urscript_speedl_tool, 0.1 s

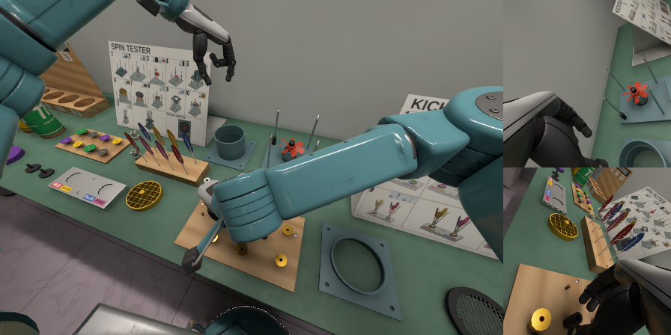R -77 371 174, 0 100 0, -58 0 81, 30, tips 15 25 124, 21 69 125, 4 69 126. L -84 171 447, 0 100 0, -91 0 -42, 22, tips 15 -21 125, 15 -73 126, 7 -44 74. Base. Head 12 49. Camera 424, 0 76 65, 100 0 0

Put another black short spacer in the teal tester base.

speedl(in_tool([0.001, -0.004, 0.035, 0.00, 0.00, 0.00]), a=5) # right
rq_move(175) # right
set_thumb([0.000, 0.000, 0.000]) # right
set_index([0.000, 0.000, 0.000]) # right
set_middle([0.000, 0.000, 0.000]) # right
speedl(in_tool([0.000, 0.000, 0.000, 0.00, 0.00, 0.00]), a=5) # left
rq_move(196) # left
set_thumb([0.000, 0.000, 0.000]) # left
set_index([0.000, 0.000, 0.000]) # left
set_middle([0.000, 0.000, 0.000]) # left
set_base([0.000, 0.000, 0.00])
set_head([0.00, 0.00])
